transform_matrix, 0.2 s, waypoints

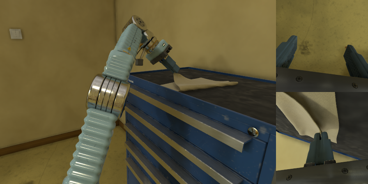R 220 -669 1018, -34 -65 -68, 89 2 -46, 1. L 425 202 935, 0 0 -100, 0 100 0, 94. Camera -294 -200 1126, 83 -48 -29, -50 -87 0
right matrix: -0.311 0.890 -0.335 0.220 0.759 0.020 -0.650 -0.669 -0.572 -0.456 -0.682 1.018; gripper: 0.001
left matrix: -1.000 0.000 -0.002 0.425 0.000 1.000 0.001 0.202 0.002 0.001 -1.000 0.935; gripper: 0.094

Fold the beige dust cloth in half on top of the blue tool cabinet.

right matrix: -0.368 0.886 -0.284 0.230 0.734 0.089 -0.673 -0.651 -0.571 -0.456 -0.683 1.019; gripper: 0.002
left matrix: -1.000 0.000 -0.001 0.425 0.000 1.000 0.000 0.202 0.001 0.000 -1.000 0.935
